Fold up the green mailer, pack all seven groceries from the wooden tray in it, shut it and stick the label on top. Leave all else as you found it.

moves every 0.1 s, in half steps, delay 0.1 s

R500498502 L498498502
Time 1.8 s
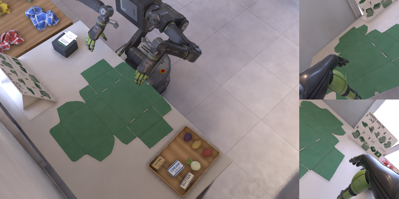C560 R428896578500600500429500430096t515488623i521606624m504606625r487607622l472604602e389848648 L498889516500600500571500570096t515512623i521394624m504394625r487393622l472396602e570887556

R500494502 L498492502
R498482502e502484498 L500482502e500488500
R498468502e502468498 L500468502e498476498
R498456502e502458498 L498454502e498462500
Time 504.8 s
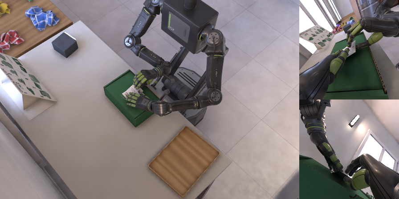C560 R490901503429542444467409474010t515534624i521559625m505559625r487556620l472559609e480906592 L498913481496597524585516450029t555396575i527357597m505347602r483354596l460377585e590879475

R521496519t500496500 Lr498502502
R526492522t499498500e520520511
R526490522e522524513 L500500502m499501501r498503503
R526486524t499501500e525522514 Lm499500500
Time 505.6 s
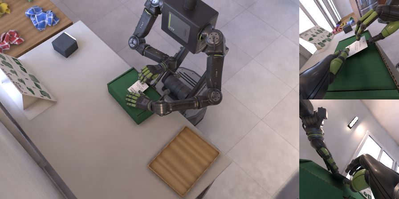C560 R498898509429542444467409474015t515530624i521561625m505561625r487561621l472564609e487913596 L499913481496597524585516450030t555396575i527357597m504346602r483354597l460377585e590879475

Rt500502500 Lm500501500r497505505
Lr497504504
Rt500501500 Lr496503503
L504498499r496503503
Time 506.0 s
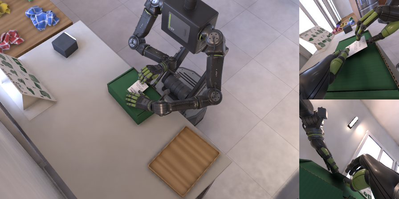C560 R498898509429542444467409474013t515532624i521561625m505561625r487561621l472564609e487913597 L498913481496597524585516450029t555396575i527357597m504347602r483355597l460377585e590879475

L512490496r496504503
L523480490
L534470485498500498500r499503503
R501496504 L542464481498502500500r501499500
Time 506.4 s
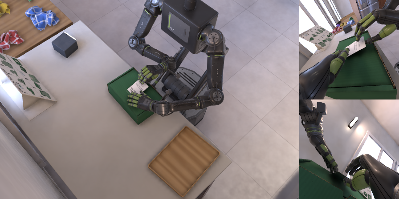C560 R498898509429543444467409474013t515533624i521561625m505561625r487561621l472564609e487913597 L502911480497597524585515450029t555396575i527357597m504347602r479358600l460377585e592878475

R498490502 L541462479r503498498
R496484501 L536466482500502500500r503497498
R493478497 L526474486r502498498
R491474495 L519482493
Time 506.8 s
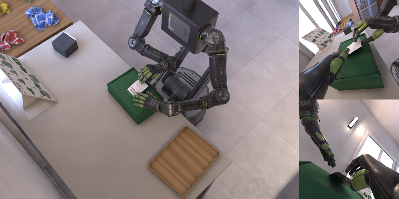C560 R498896509429542444467409474013t515533624i521561625m505561625r487561621l472564609e486912596 L510904475496597523584516449029t555396575i527357597m504347602r482355598l460377585e599875473

R491474493 L510490498
R491474493 Lr500501500
R489474494t500499500 Lr500501500
R487476494 Lr500497496
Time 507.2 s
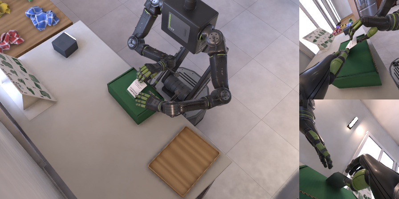C560 R495891507429543444467409474013t515533624i521561625m505561625r487561621l472564609e485911594 L512902474496597524584516449029t555396575i527357597m504347602r483359602l460377585e601874473

R485480492
R482484491
R482496489
R487508492502500498500t501500499e493494497
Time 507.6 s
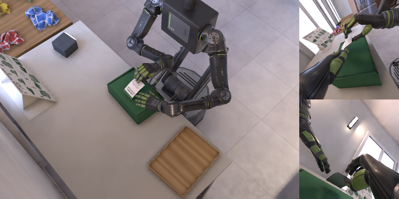C560 R492887504429542444467409474014t515532624i521561625m505561625r487561621l472564609e484909593 L512902474497597524584515449029t555396575i527357597m504347602r483358602l460377585e601874473

R494516499505500493500
R503520504507500491500
R507522507508500489500
R507520509510500488500t500500501
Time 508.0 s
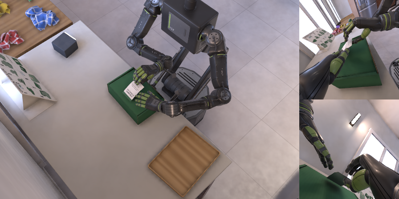C560 R491892504431548446462412470014t516532624i521561625m505561625r487561621l472564609e484909593 L512902474497597524584515449029t555396575i527357597m504347602r483358602l460377585e601874473

R505516507510500486500
R503514506510500486500t500501501 L499498504
R503514506510500486500 L492504511
R503512504512500486500 L485510521e494500499
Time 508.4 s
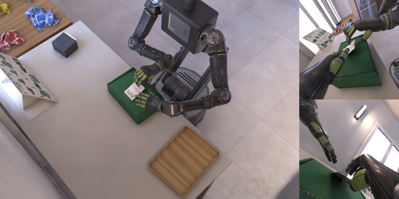C560 R492896505436559450454419463014t515532625i521561625m505561625r487561621l472564609e486911594 L512902474497597524585515449029t555396575i527357597m504347602r483358602l460377585e601874473

R503512504512500486500 L480514529e490504502
R501510504510500486500t499500500 L477514534
R501506504507500491500 L473516537
R500504502505500495500 L475516536
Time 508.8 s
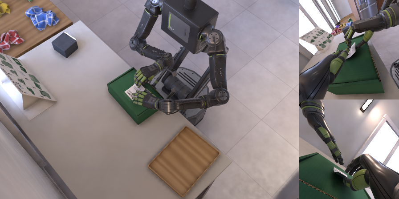C560 R493899505443569455446428457013t516533625i521561625m505561625r487561621l472564609e488912593 L507906480497597524584515449029t555396575i527357597m504347602r483358602l460377585e599875473

R500500502 L482512527
R500498502500500498500 L490508516
L497502507
L499500504
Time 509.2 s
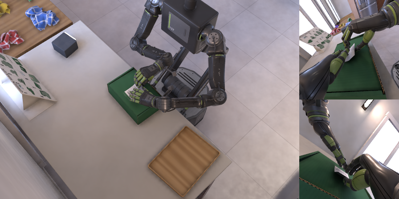C560 R493900505444571457445429456013t515533625i521561625m505561625r487561621l472564609e489912593 L504909485497597524584515449029t555396575i527357597m504347602r483358602l460377585e596878474

hold
hold
R501498504t500499499 L498494500496504499500
R503498506 L497492496491508495500
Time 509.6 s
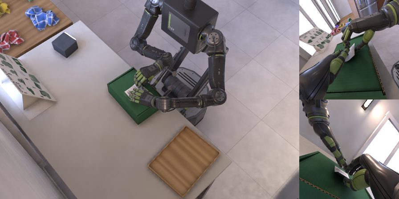C560 R493900505444571457445429456013t515533625i521561625m505561625r487561621l472564609e489912593 L504909485497597523584515448029t555396575i527357597m504347602r483358602l460377585e596878474

R505498505 L497490494489510494500
R505498505 L495490495489510492500
R505496505 L495490495486512490500
Rt499499501 L495490493487512492500
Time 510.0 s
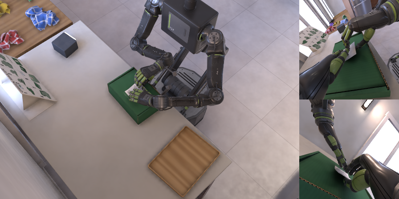C560 R494900506444571457445429456013t515532624i521561625m505561625r487561621l472564609e489912593 L503908483504599516581506441029t555396575i527357597m504347602r483358602l460377585e591875473

L497492494489510494500
Rt500500501 L498496498493506495500
Rt501501500 L498502500
L500506500
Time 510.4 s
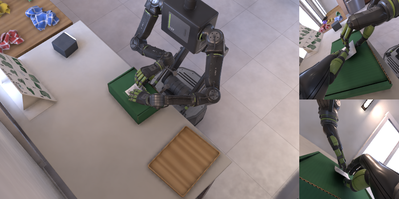C560 R494900506444571457445429456014t514531625i521561625m505561625r487561621l472564609e490912593 L502907481509599509577499436029t555396575i527357597m504347602r483358602l460377585e587873473

L500510502
L500510502
L500510502r499497496
L502512500r499497496
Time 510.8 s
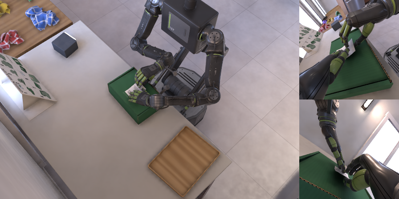C560 R494900506444571457445429456013t515532624i521561625m505561625r487561621l472564609e489912593 L502909481508599509577499436029t555396575i527357597m504347602r483357600l460377585e587873473

L502514500m500501502r498498496
L500516502m500501502r498498497
Lm500501502r497499497
L500510502497500494500r497500497
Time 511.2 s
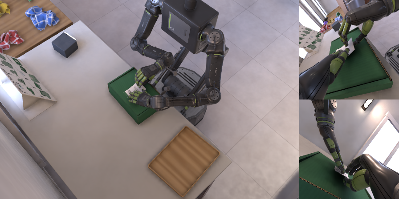C560 R494900506444571457445429456013t515532624i521561625m505561625r487561621l472564609e489912593 L502910481506599509577501436030t555396575i527357597m505345600r484355597l460377585e587874473

hold
L501508504m499503504r497502500
Lr498502500
Lm498505506r499502502
